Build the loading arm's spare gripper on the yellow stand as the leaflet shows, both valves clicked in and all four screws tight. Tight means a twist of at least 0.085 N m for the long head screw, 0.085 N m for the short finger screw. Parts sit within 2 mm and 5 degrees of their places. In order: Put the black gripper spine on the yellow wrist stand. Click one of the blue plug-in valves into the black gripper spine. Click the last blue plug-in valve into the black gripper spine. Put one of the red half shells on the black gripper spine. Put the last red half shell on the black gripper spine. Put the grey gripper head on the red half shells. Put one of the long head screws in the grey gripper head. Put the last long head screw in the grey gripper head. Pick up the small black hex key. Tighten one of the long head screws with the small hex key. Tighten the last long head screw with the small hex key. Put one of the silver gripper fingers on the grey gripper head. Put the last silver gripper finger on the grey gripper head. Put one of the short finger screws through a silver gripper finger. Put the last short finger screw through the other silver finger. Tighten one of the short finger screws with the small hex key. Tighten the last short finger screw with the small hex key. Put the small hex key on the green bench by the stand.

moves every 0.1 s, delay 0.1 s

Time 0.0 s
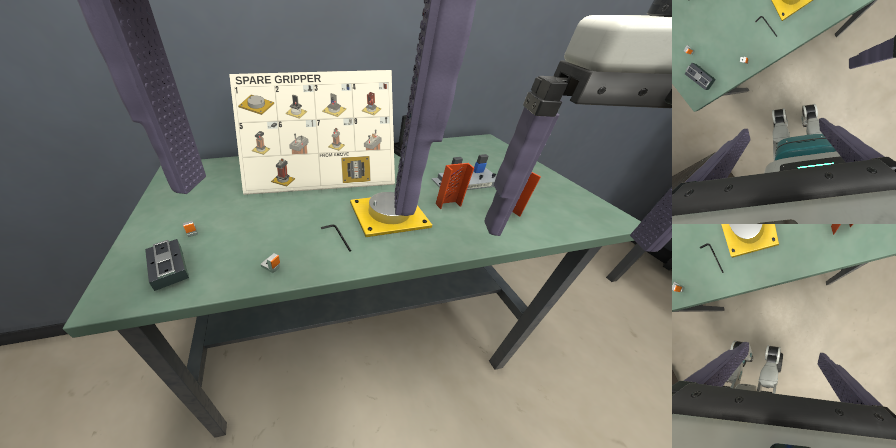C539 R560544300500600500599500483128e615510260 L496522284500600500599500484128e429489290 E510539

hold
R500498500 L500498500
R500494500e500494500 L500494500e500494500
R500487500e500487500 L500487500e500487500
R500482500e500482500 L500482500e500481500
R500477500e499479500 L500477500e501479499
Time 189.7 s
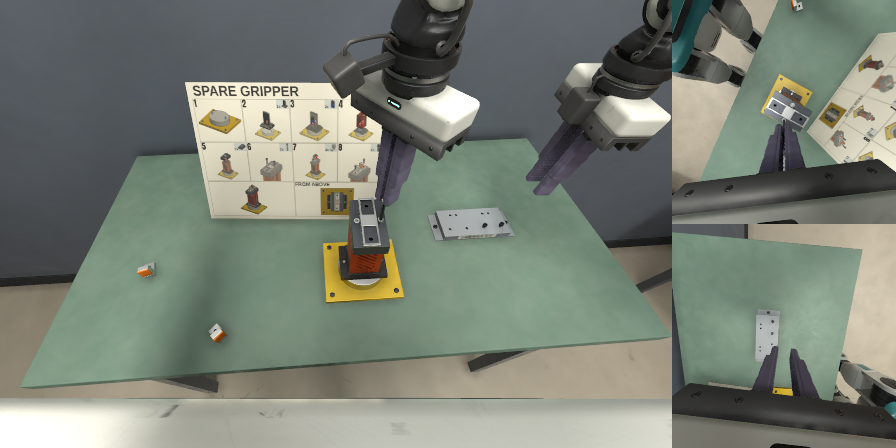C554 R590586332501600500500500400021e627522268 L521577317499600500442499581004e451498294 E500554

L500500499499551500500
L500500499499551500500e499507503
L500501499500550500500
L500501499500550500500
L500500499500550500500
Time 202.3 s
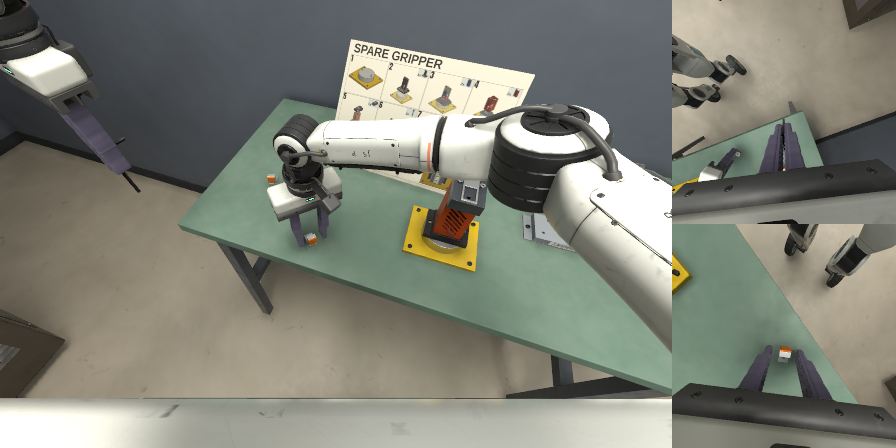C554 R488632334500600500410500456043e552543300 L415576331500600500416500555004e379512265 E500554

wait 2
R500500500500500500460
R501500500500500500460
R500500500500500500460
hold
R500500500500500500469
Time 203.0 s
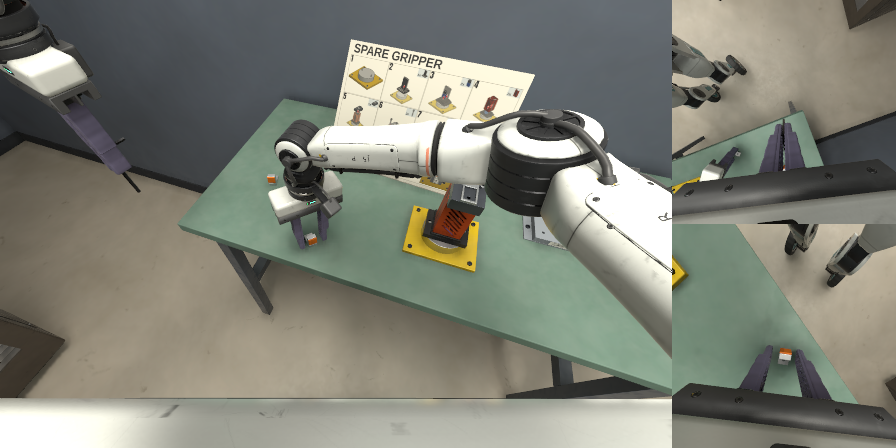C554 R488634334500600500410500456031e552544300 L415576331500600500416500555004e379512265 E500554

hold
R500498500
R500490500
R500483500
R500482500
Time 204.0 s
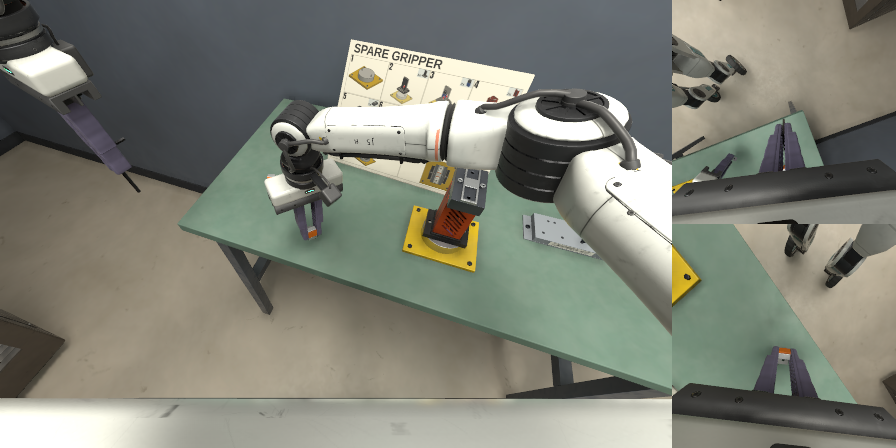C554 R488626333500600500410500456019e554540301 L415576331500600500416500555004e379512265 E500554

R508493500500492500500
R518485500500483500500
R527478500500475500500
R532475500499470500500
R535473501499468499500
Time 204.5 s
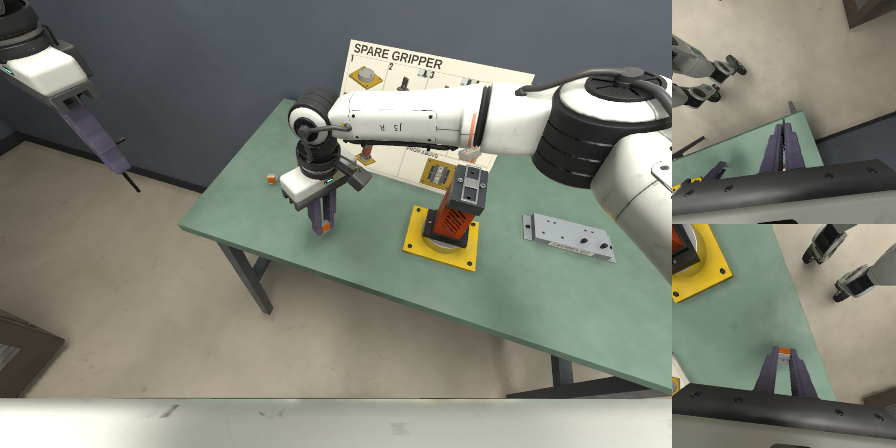C554 R497619333500600501426500432019e562536302 L415576331500600500416500555004e379512265 E500554

R536472501500468499500
R537473499499468499500
R537473498499467500500
R536471500499467500500
R536470501500468499500
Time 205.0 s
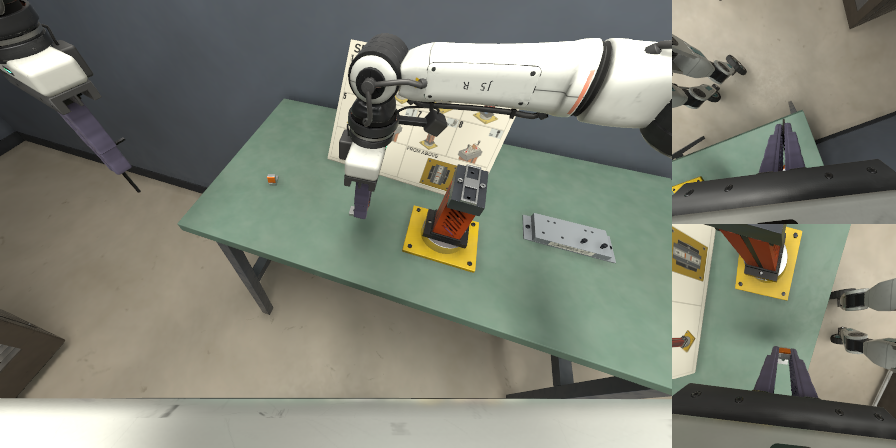C554 R517604333500600501479501402019e582527300 L415576331500600500416500555004e379512265 E500554

R536473501500468499500
R537476501499467499500
R536476500499467499500
R536475500500468499500
R536477499500468499500
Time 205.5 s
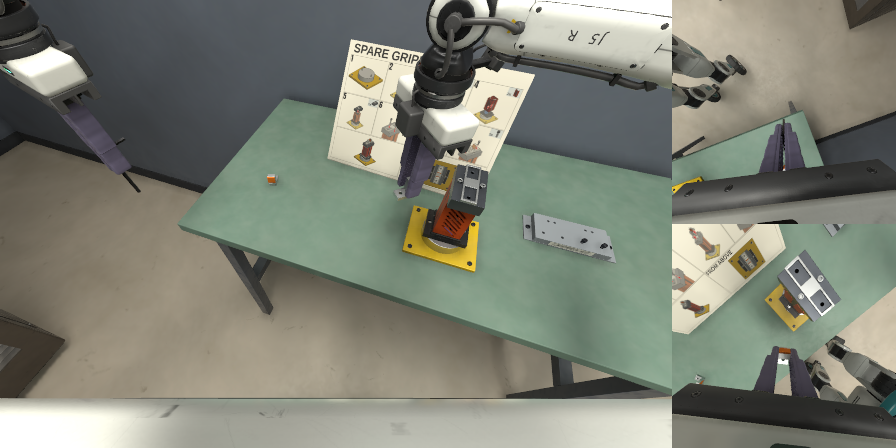C554 R536589334500600501539501408019e598521293 L415576331500600500416500555004e379512265 E500554

R535481498499467500500e524492483
R536487498499467500500
R536492500500468499500
R532498500500471499500
R527503500500475499500
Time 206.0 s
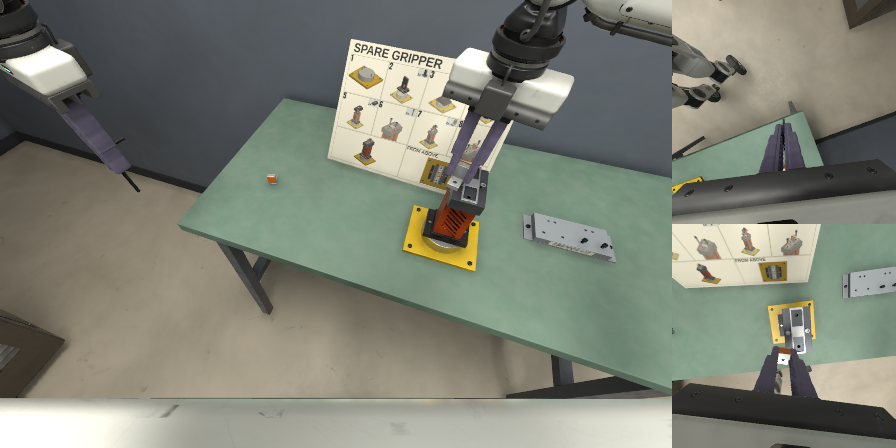C554 R556581333500600501585501447019e611519284 L415575331500600500416500555004e379512265 E500554

R517508500500484499500
R507511499500493499500
R501508499
R500503500500500500500
hold
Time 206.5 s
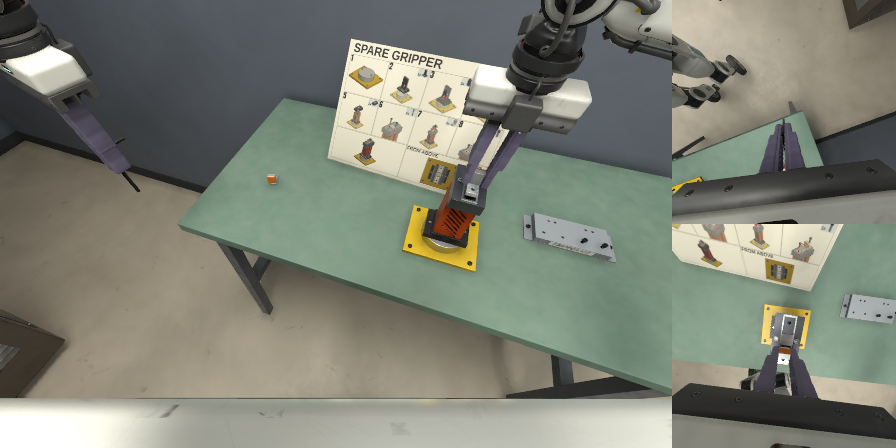C554 R562585333501600501594500465019e616521281 L415575331500600500416500555004e379512265 E500554

hold
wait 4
R501501500499501500500
R501503500
R500504499
R500504499
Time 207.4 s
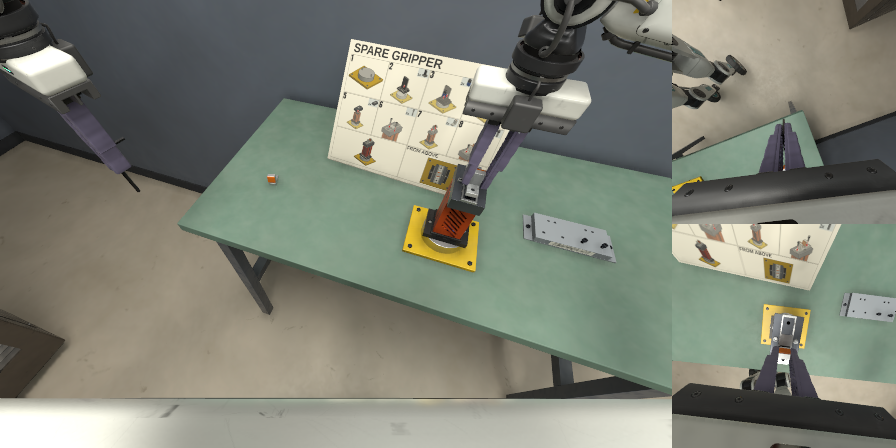C554 R562585333500600500593500464019e616522281 L415575331500600500416500555004e379512265 E500554

R500504499
R500504500
R501504500
R501505500
R500500500
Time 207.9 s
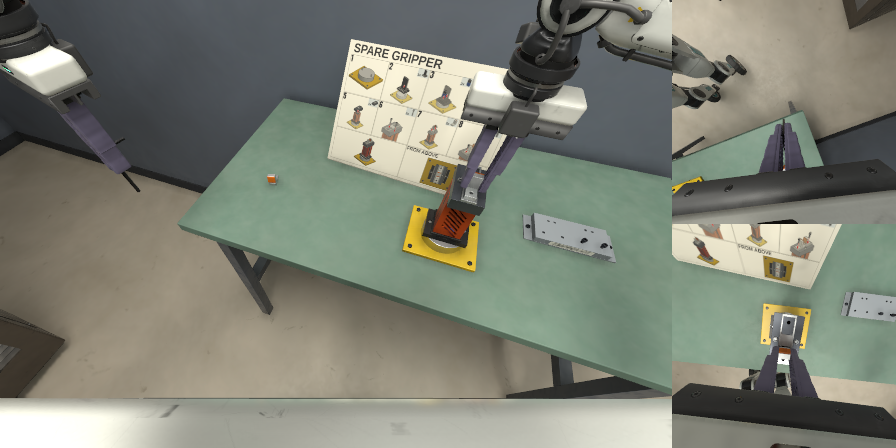C554 R562587333500600500593500464019e616522281 L415575331500600500416500555004e379512265 E500554

R500500500500500500500
hold
hold
hold
hold
R501500501500500500517
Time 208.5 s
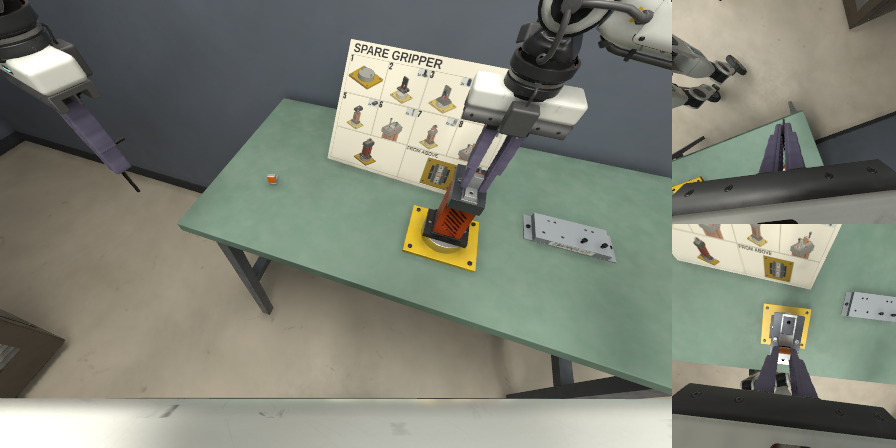C554 R562587333500600500593500464019e616522281 L415575331500600500416500555004e379512265 E500554

hold
R500500500
hold
hold
hold
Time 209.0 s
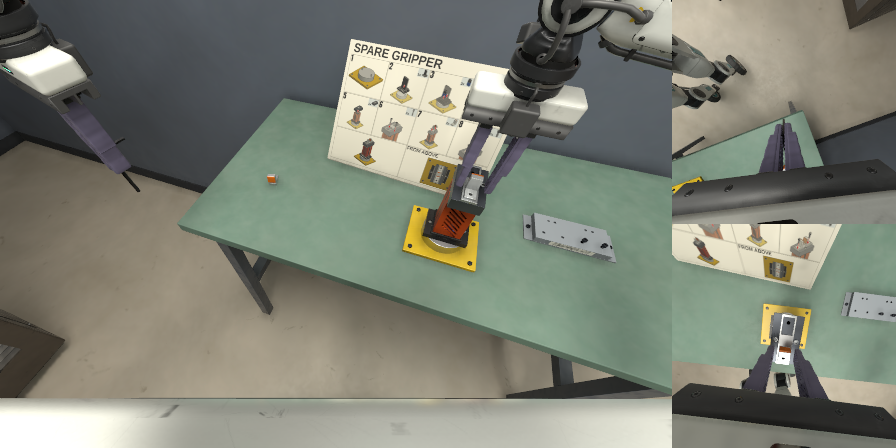C554 R562587333500600500593500464036e616522281 L415575331500600500416500555004e379512265 E500554

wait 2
R501490500
R498480501
R484479504
R468485506
R457494509
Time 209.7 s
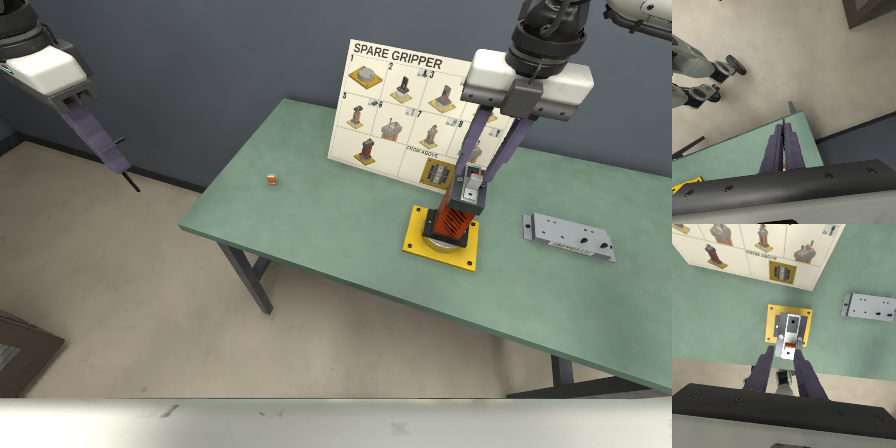C554 R558580334500600500593500464036e614520282 L415575331500600500416500555004e379512265 E500554

R452502509
R450506509
R449506509
R449508510e459499518
R450510511
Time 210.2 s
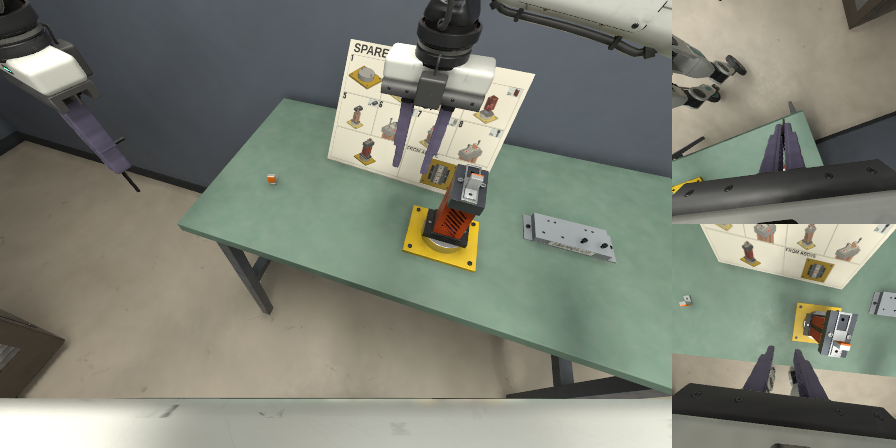C554 R531581339500600499593500464036e594519295 L415575331500600500416500555004e379512265 E500554

R451509511
R452508509
R457507508
R464507507
R473505505
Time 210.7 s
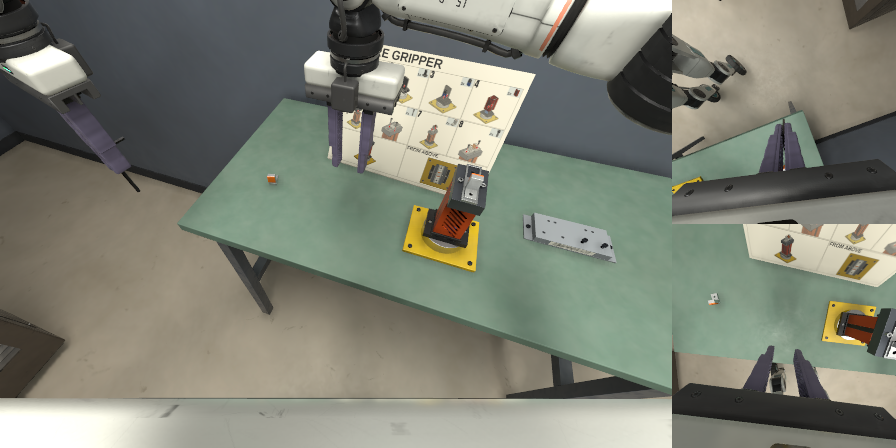C554 R506585344500600499593499464036e570520301 L415575331500600500416500555004e379512265 E500554

R482503504
R491501503
hold
hold
hold
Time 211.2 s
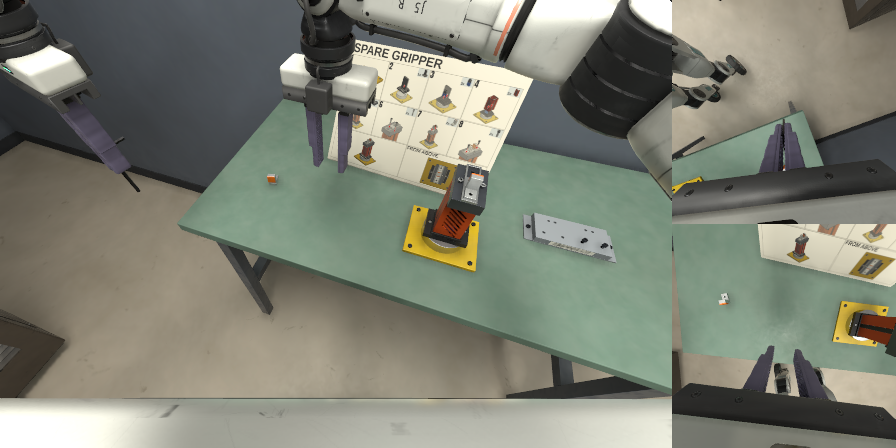C554 R499587345500600500593500464036e560522302 L415575331500600500416500555004e379512265 E500554

B504500503
B514500514
B529501528
R499502502 L499502502 B543502540
L498502502 B553502548
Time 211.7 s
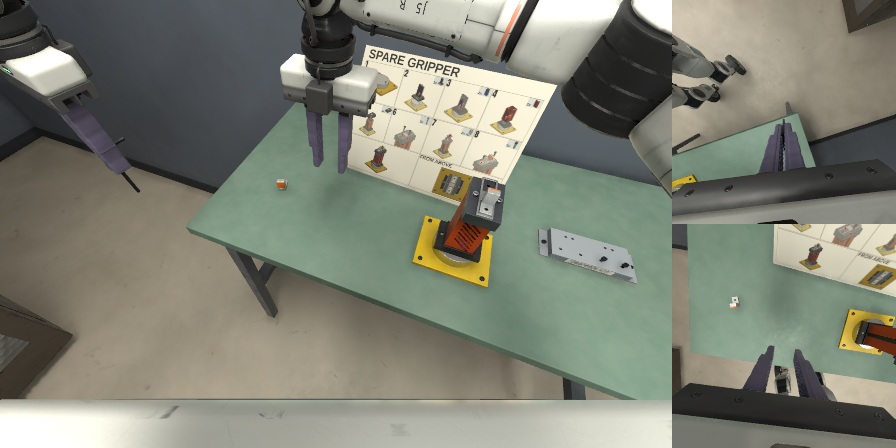C554 R499586345500600501593501464036e562522299 L415575332500600500416499555004e380512265 E500554

R499501501 B557502552
B556502552
B549502547
B539502537
B525501524
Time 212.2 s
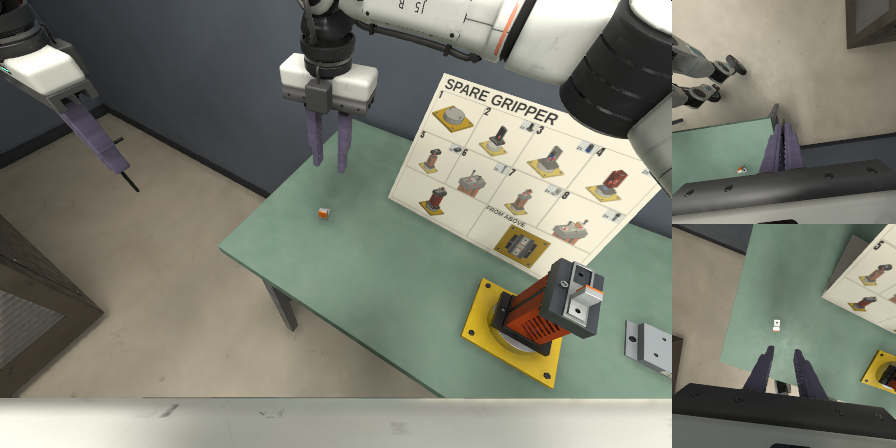C554 R499587345500600500593500464036e562521298 L414576331500600500416500555004e380512264 E500554

B510500510
R502499498 L502498499
R502499498501500500500
hold
hold
